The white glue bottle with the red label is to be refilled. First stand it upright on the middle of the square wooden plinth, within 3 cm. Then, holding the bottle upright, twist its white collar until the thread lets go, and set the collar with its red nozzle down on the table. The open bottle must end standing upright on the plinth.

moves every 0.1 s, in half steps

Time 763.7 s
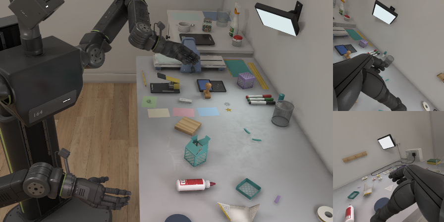C535 R476678412568546556569484429081t513490603i518589604m503589605r489590602l476588586e360688403 L531635527573538443447479418081t513510603i518411604m503411605r489410602l476412586e469606603

R497498500 L497498500
R497494500 L497494500
R497482500e500484500 L499482502e501484498
R499466502e502468501 L499466502e501468498
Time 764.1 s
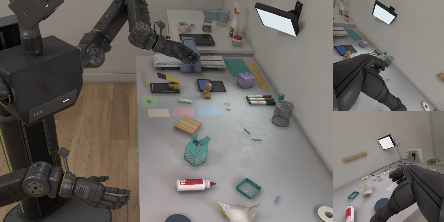C535 R476676412568546556569484429081t513490603i518589604m503589605r489590602l476588586e360688403 L531634527573538443447479418081t513510603i518411604m503411605r489410602l476412586e469605603

R499450502e503452500 L499450502e500452500
R499438502e504446498 L496438502e497446500
R497438500e502444497 L496438502e498446499
R497440500e501446498 L497440500e498446499
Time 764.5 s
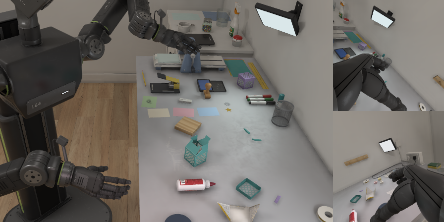C535 R476666412568546556569484429081t513490603i518589604m503589605r489590602l476588586e360679403 L531624527573538443447479418081t513510603i518411604m503411605r489410602l476412586e469597603

R497446500e500448500 L497446500e501448498
R499450502e502450501 L499450502e501448498
R499450502e502450501 L499450502e503450500
R499450502e500450500 L499450502e503450500
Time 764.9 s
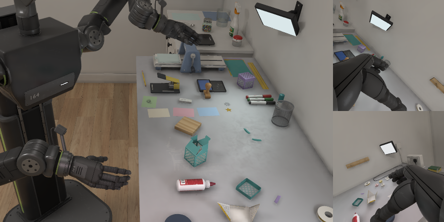C535 R476657412568546556569484429081t513490603i518589604m503589605r489590602l476588586e360670403 L531615527573538443447479418081t513510603i518411604m503411605r489410602l476412586e469588603

R497448500e500448500 L497448500e501448498
R497454500e499450502 L497452500e503450500
R497466500e498458503 L497466500e506456499
hold
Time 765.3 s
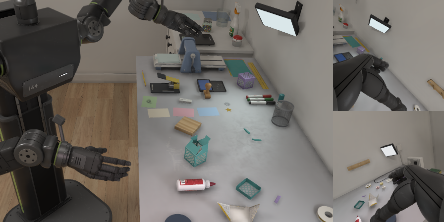C535 R476650412568546556569484429081t513490603i518589604m503589605r489590602l476588586e360661403 L531608527573538443447479418081t513510603i518411604m503411605r489410602l476412586e469579603

hold
hold
hold
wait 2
L502502507496498502500
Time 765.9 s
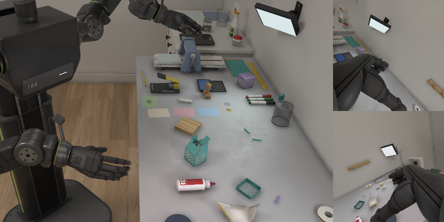C535 R476650412568546556569484429081t513490603i518589604m503589605r489590602l476588586e360660403 L531607527573538443447479418081t513510603i518411604m503411605r489410602l476412586e469578603

L511514516491494508500
L524532525481490519500e515540516
L533554532474484528500e526560522
L542578534467482538500e535580523
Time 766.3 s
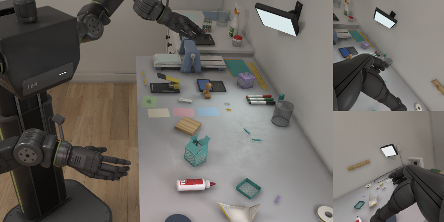C535 R476650412568546556569484429081t513490603i518589604m503589605r489590602l476588586e359660403 L535612530572539443454467418081t513510603i518411604m503411605r489410602l476412586e471584606

L547604527462480549500e543596519
L546630512457480558500e553612509
L538656486456482567500e565624493
L523678452457488572500e575636476
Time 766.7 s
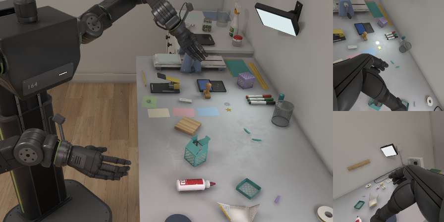C535 R476650412568546556569484429081t513490603i518589604m503589605r489590602l476588586e360660403 L543634533565548440479436426081t513510603i518411604m503411605r489410602l476412586e480602608

L503690412461494576500
L480690376469502576500e591630418
L455682345480510575500e592616389
L433666324489516569500e590590365
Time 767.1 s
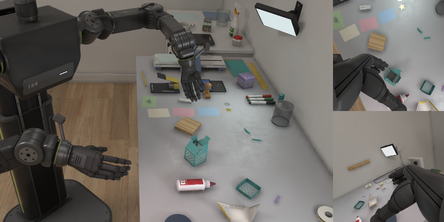C535 R477650412568547556569484429081t513490603i518589604m503589605r489590602l476588586e359660403 L541667514540559430514420441081t513510603i518411604m503410605r489410602l476412586e494624596

L417646319500522560500e585562341
L409622326513526547500e573534330
L412600346522526534500e560506321
L425580370529524519500e545480322
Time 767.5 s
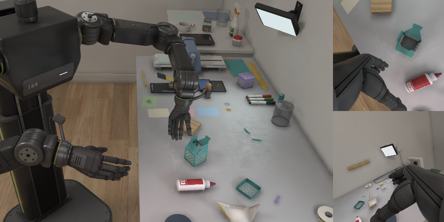C535 R477650412568546556569484429081t513490603i518589604m503589605r489590602l476588586e359660403 L526692483509570429530430435081t513510603i518411604m503410605r489410602l476412586e508633568

L446558395531522505500e529458330
L471540419532518494500e512450342
L495520439532514484500e499440360
L516504455529510477500e490436376
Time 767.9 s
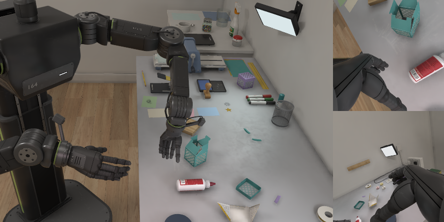C535 R476650412568546556569484429081t513490603i518589604m503589605r489590602l476588586e359660403 L519701467502582443521444420081t513510603i518411604m503410605r489410602l476412586e511625541

L529492467525506473500e482440393
L535482476521504475500e480448413
L533478482515502479500e480458436
L526482489510500483500e484472451
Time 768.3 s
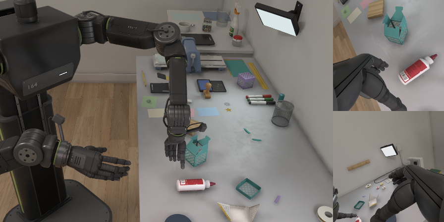C535 R476650412568546556569484429081t513490603i518589604m503589605r489590602l476588586e359660403 L525699462512588454511453412081t513510603i518411604m503410605r489410602l476412586e508615525

L514488495
L506494499502500494500
hold
L499498502
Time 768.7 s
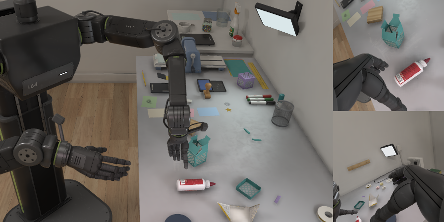C535 R476650412568546556569484429081t513490603i518589604m503589605r489590602l476588586e359660403 L527698461517588456509455411081t513510603i518411604m503410605r489410602l476412586e507613522

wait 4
L498498503
hold
L498496503
hold
hold
hold
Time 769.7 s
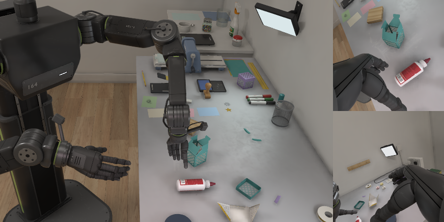C535 R476650412568546556569484429081t513490603i518589604m503589605r489590602l476588586e359660403 L527697461517588456509455411081t513510603i518411604m503410605r489410602l476412586e507612522

L519516504504500501500t500498501i500502501m500502500r500502500l500501501
L540532507512500501500t500493501i500507501m500508500r500508500l500506503
L557548507516500502500t500489501i500512501m500512500r500512500l500509504
L562554506516500502500t500488500i500512500m500512500r500512500
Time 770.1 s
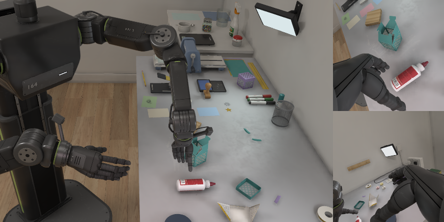C535 R476650412568546556569484429081t513490603i518589604m503589605r489590602l476588586e359660403 L532702462516591461509460409072t513503605i518419606m503418605r490418602l476418589e506617519

L558554506514500501500t500493501i500502500m500501500r500505500l500504502
L548548506513500499500t501475498i500511500m500506499r500503500l500503502
L531532505t500496500i500502500m500501500r500502500
Lt501482497i500511499m500507499
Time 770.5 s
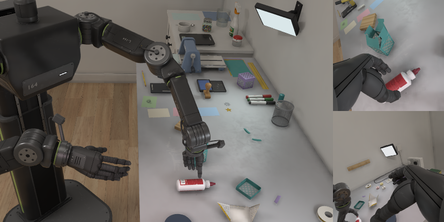C535 R476650412568546556569484429081t513490603i518589604m503589605r489590602l476588586e359660403 L541711463515594469510467406045t513485605i518429606m503425605r490425602l476423591e501628511

Lt499511500i500496500m500501501
Li500496500
hold
Lm500499500
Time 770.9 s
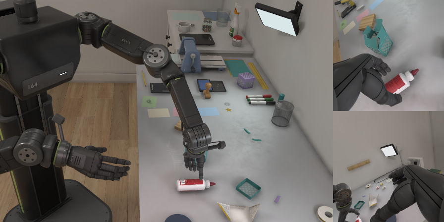C535 R476650412568546556569484429081t513490603i518589604m503589605r489590602l476588586e359660403 L542711463515594469510467406055t512494605i518427606m503426606r490425602l477424591e501629510

L496508502
L494526501500498500500
L494542501
L493550500
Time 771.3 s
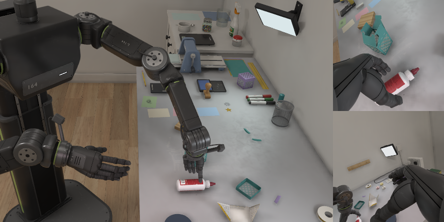C535 R476650412568546556569484429081t513490603i518589604m503589605r489590602l476588586e359660403 L542715463515594469510467406057t512495605i518426606m503426606r490425602l477424591e500632509

L493550500
L493544500
L496532502
L496516502
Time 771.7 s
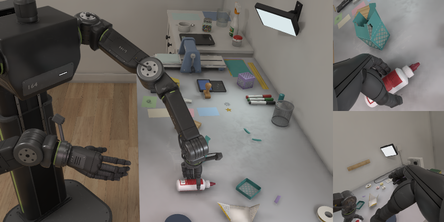C535 R476650412568546556569484429081t513490603i518589604m503589605r489590602l476588586e359660403 L541723462515594469511467406057t512495605i518426606m503426606r490425602l477424591e495640506

L498506503
hold
hold
hold
Lt500495500i500504500m500505500r500505500l500505500
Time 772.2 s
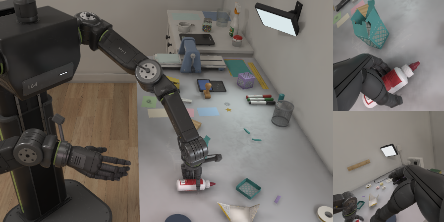C535 R476650412568546556569484429081t513490603i518589604m503589605r489590602l476588586e359660403 L541724462516594469510467406057t512495605i518426606m503426606r490425602l477424591e495641505

Lt500490500i500510500m500511500r500511500l500511500
Lt500489500i500511500m500512500r500512500l500510500
Lt500489500i500511500m500513500r500512500l500506499
Lt500490500i500506500m500506500r500505500l500507499
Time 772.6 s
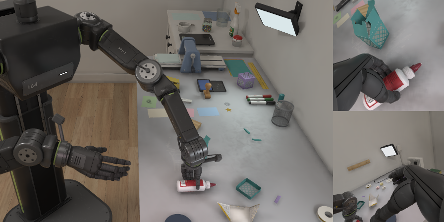C535 R476650412568546556569484429081t513490603i518589604m503589605r489590602l476588586e359660403 L541724462516594469510467406037t512487605i518437606m503437606r490438602l477436592e495641505

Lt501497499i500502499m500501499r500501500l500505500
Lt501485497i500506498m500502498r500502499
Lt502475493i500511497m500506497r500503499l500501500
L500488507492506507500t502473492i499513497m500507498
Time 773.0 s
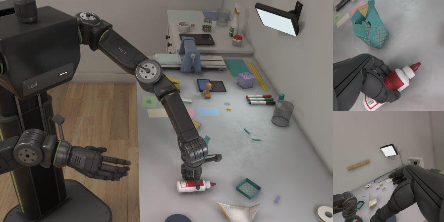C535 R476650412568546556569484429081t513490603i518589604m503589605r489590602l476588586e359660403 L541724462516594469510467406035t513485605i518438605m503438605r489439602l477441592e495641505

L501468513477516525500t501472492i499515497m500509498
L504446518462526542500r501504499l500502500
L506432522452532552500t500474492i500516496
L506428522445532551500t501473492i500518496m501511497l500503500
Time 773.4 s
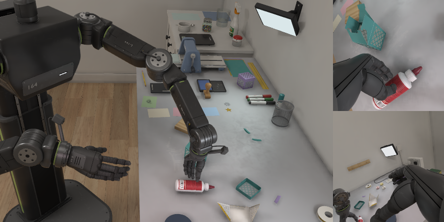C535 R476650412568546556569484429081t513490603i518589604m503589605r489590602l476588586e359660403 L541717464493588453507453412005t513465600i517450603m503445604r490442601l477443592e503634517

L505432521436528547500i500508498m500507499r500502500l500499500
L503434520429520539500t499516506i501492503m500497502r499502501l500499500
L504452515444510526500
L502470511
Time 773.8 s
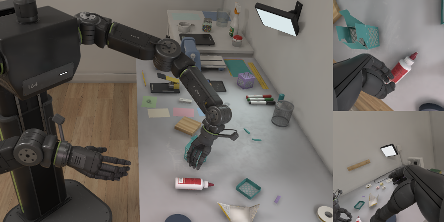C535 R476650412568546556569484429081t513490603i518589604m503589605r489590602l476588586e359660403 L541706466467561428511426433012t513471603i518447605m503446605r489444602l477443592e509633533

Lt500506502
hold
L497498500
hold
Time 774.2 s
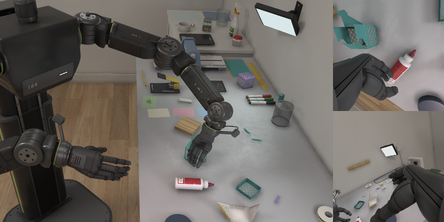C535 R476650412568546556569484429081t513490603i518589604m503589605r489590602l476588586e359660403 L541704466466556425512423437020t513477605i518445605m503444605r489444602l477443592e509633535

Lr500499500l500499500
L496500499510498493500t500506500i500494500m500494500r500494500l500494500
L494506495524494481500t500512500i500488500m500488500r500488500l500488500
L490510490537492473500t500515500i500485500m500486500r500487500l500488500
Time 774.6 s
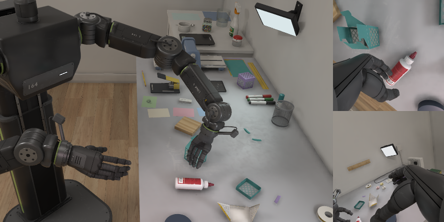C535 R476650412568546556569484429081t513490603i518589604m503589605r489590602l476588586e359660403 L541706466471564429509428431037t512485605i518436605m503436605r489435602l477433592e509632535

L488514489544490468500m500490500r500490500
L487514488545488466500l500496500
L489516487545488466500l500497500
L488516489547488467500
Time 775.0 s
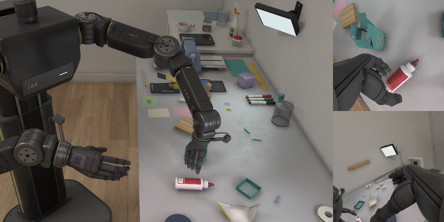C535 R476650412568546556569484429081t513490603i518589604m503589605r489590602l476588586e359660403 L540709464487583445502445417052t513493605i518428605m503429605r489428602l477427592e508628526

L490518490548488466500
L490522490544490468500
L492530491539492471500
L492542494528494479500
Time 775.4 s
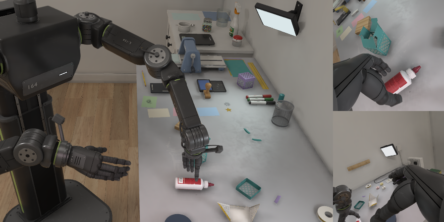C535 R476650412568546556569484429081t513490603i518589604m503589605r489590602l476588586e359660403 L539714463508595471499471404052t513493605i518428605m503428605r489428602l477426592e502630512

L494554498
L496556502
L498550503
L498534503
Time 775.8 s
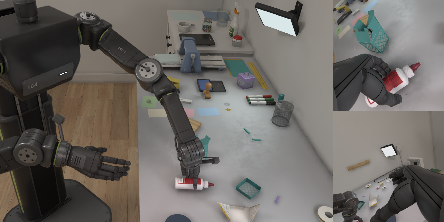C535 R476650412568546556569484429081t513490603i518589604m503589605r489590602l476588586e359660403 L539723463512596475500475403052t513493605i518428605m503428605r489428602l477426592e495640505

hold
L498506503
hold
L498498503
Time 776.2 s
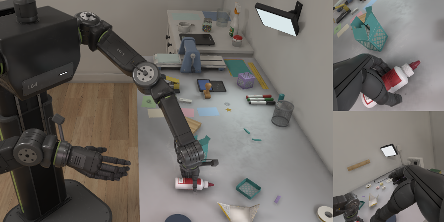C535 R476650412568546556569484429081t513490603i518589604m503589605r489590602l476588586e359660403 L539725463512596475500475403052t513493605i518428605m503428605r489428602l477426592e493642504

Li500501500l500499500
Lt500494500i500507500m500506500r500506500l500505500
Lt500488500i500512500m500512500r500512500l500511500
Lt500488500i500512500m500512500r500512500
Lt500489500i500498500r500506500l500509499
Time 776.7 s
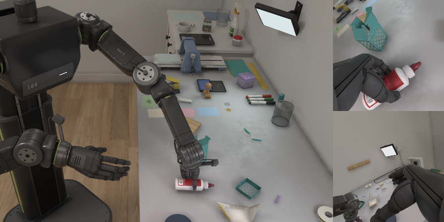C535 R476650412568546556569484429081t513490603i518589604m503589605r489590602l476588586e359660403 L539725463512596475500475403037t513487605i518437605m503437606r489438603l477436592e493642504

Lt500494499i499501500m500500499r500501499l500504500
Lt501483496i499507498m500502498r501503499
Lt502474492i499514497m500506497
Lt501474492i500514497m501508498
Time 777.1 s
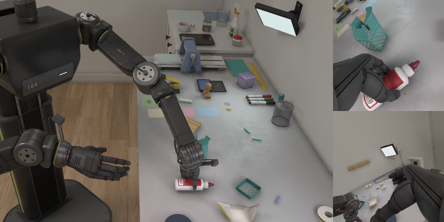C535 R476650412568546556569484429081t513490603i518589604m503589605r489590602l476588586e359660403 L539725463512596475500475403035t514484604i517437605m503437605r489438602l477440592e493642504

L498486506499502502500t501473492i500516497m501510498l500503500
L498466509494504505500t500474492
L502450514483510520500l500502499
L504440518469518535500r500504499l501502499
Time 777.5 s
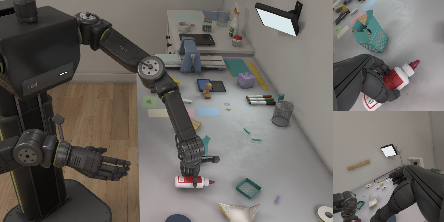C535 R476650412568546556569484429081t513490603i518589604m503589605r489590602l476588586e359660403 L539721463508596472498472404034t514484605i518437605m504437605r490438602l477441592e498637508

L506436519459526549500
L506436519452528554500
L506438519446526552500
L506440519438520546500
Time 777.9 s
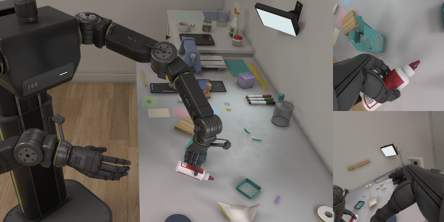C535 R476650412568546556569484429081t513490603i518589604m503589605r489590602l476588586e359660403 L539710465475583450497447415034t514484604i518437605m504438605r489438602l477441591e506631523

L505442521432514542500
L503442522430510538500
L501444523427504528500
L498446526424494519500
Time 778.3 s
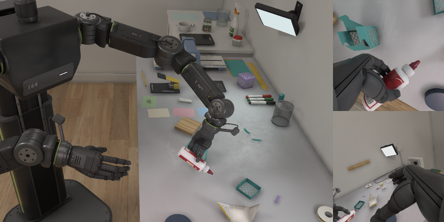C535 R476650412568546556569484429081t513490603i518589604m503589605r489590602l476588586e359660403 L539700467456549425507419442034t514484604i518437605m504438605r489438602l477441591e510633539

L497448530424482506500e499512633
L497448538428474494500t499473492l500501500
L495450544435466480500
L493456550443460470500
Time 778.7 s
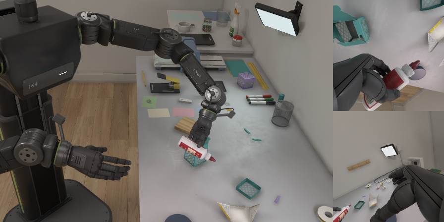C535 R476650412568546556569484429081t513490603i518589604m503589605r489590602l476588586e359660403 L539690472467514406510402482034t514484605i518437605m504438605r489438602l477441591e508634563

L492460554455454460500
L492466558470452450500
L492472551482458454500
L492480538489470464500
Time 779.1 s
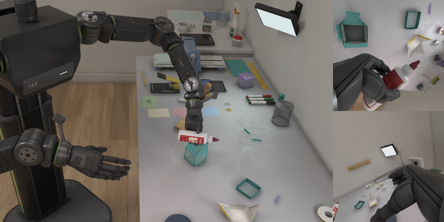C535 R476650412568546556569484429081t513490603i518589604m503589605r489590602l476588586e359660403 L539684481495498400485401502034t513484604i518437605m504438605r489438602l477441591e501631584

L494486525496480475500
L492490514497488480500e500466510
L488490506495492484500t498473492e510450493
Re503502500 L492492514497490483500e515440483
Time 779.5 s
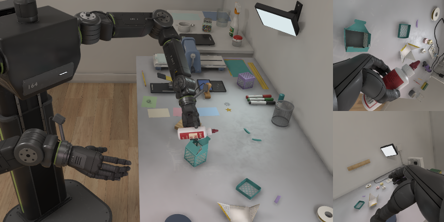C535 R477650412568546556569484429081t513490603i518589604m503589605r489590602l476588586e359660403 L538682484504495400471404503034t513484604i518437605m504437605r489438602l477441591e501625587

Re504500501 L499492522500486483500e513440482
L501494533505480474500e502456494
L496494542508472462500e493482510
L494498552514464451500e487504520
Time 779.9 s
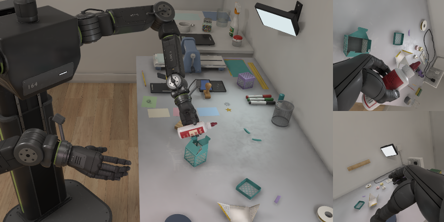C535 R476650412568546556569484429081t513490603i518589604m503589605r489590602l476588586e359660404 L539681489514494401457410499034t512485604i518438605m504437605r489438602l477440591e501617586

L493500560520462443500e485518521
L492500561525462439500e486530519
L492498561526462437500e490538510
L492498561529462437500e496540502
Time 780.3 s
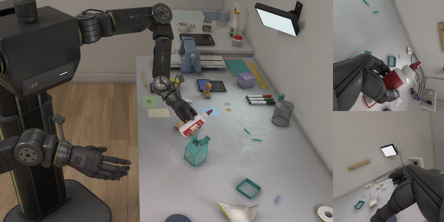C535 R476650412568546556569484429081t513490603i518589604m503589605r489590602l476588586e360661403 L539681499535499406431432475034t512485604i518438605m504437605r489438602l477440591e499621590

L492496561532464437500e500540493
L494496555530468443500e503538490
L495496541523476455500e502534491
L496498529515484469500t501473492l499501500
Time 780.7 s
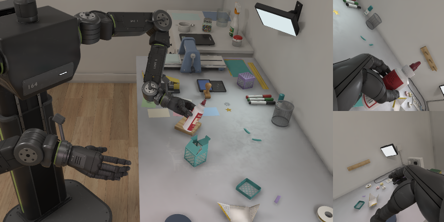C535 R476650412568546556569484429081t513490603i518589604m503589605r489590602l476588586e360660403 L539681509553500415421464451034t512485604i518438605m504437605r489438602l477440591e499628590

L495498521512488477500
L496498519510490480500e492528504
L495498514510490480500e481544516
L496500519510490480500l501502500e467556528
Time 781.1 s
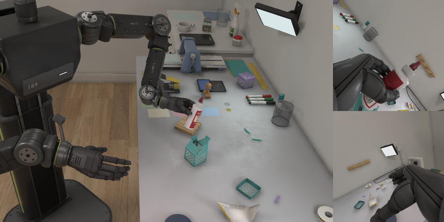C535 R476650412568546556569484429081t513490603i518589604m503589605r489590602l476588586e360660403 L538681513558499419420479443034t512485604i518438605m504437605r489438602l476440592e498632590

L498498533513488480500e458552536
L499498549514488478500e448548544
L497498558515488476500e444542546
L498504580513490480500e450514548
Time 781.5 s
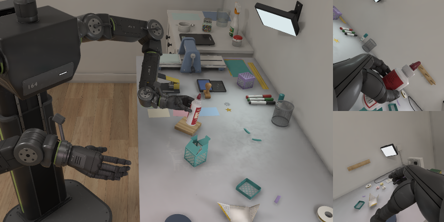C535 R476650412568546556569484429081t513490603i518589604m503589605r489590602l476588586e359660403 L538681519563498423423493437034t512485604i518438605m504437605r489438602l477440592e490641597

L498512613e460472550
L499526633e471454543
L497550629
L496572606
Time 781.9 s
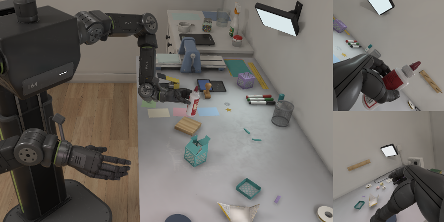C535 R476650412568546556569484429081t513490603i518589604m503589605r489590602l476588586e360660403 L538686540565497424424500435034t512485604i518438605m504438605r489438602l477440592e484635605

L499586576e459552515
L498586550e448574514
L497576535e443578510
L495556524t502473492m500509497l499502500e454560506
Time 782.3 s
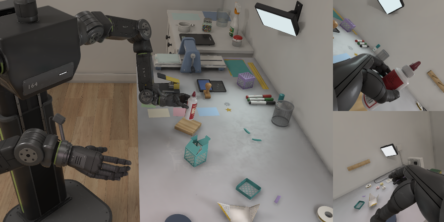C535 R477650412568546556569484429081t513490603i518589604m503589605r489590602l476588586e360660403 L539700550565496424424500435034t512485604i518438605m504437605r489438602l477440592e476645607

L494532511e474536501
Le491514498
L497502500
hold
